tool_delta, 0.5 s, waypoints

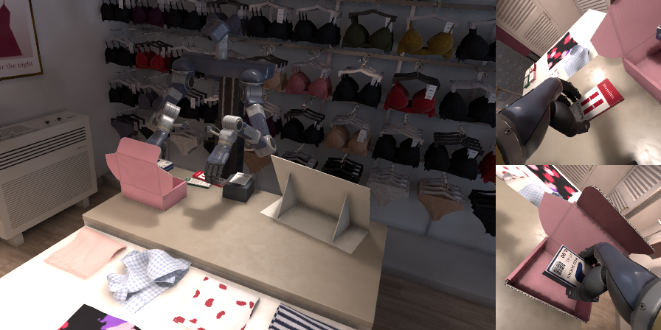R -352 655 1404, -2 100 -2, -43 -2 -90, 68, tips 16 10 124, 21 96 127, 4 89 125, -12 90 121, -28 90 109. L -97 657 1295, -1 100 0, 44 0 90, 50, tips 15 -13 124, 21 -78 125, 4 -78 126, -13 -75 122, -28 -90 109. Base. Camera 820, 3 41 91, 100 -7 0

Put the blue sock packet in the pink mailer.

R497508524503500501486t499511499i500500500m500491499r500499500l500500500 L499499500500499500485t500487498i500508499m500505499r500501500l500500500 B499500500
